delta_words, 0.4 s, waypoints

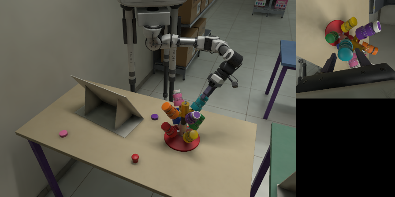R 280 662 915, -54 82 -20, -49 -50 -72, 60. Base. Camera 926, -1 59 81, 100 2 0

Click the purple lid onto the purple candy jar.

R left 10 up 50 away 10 tipaway 2 ccw 2 tipright 5 open 8 B500500500
